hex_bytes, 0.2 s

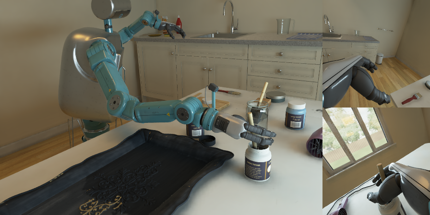R 258 330 666, 94 35 6, 9 -7 -99, 31, tips 15 23 124, 21 69 126, 4 69 126. L 94 160 1712, 53 64 -55, -72 0 -69, 80, tips 15 0 125, 21 -94 125, 4 -95 126. Camera 1220, -2 34 94, 100 7 0

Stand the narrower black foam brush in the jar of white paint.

8248047768008008009DB8007AA80080A89680180089680B8008008008008008002AF800800800800800800800800800
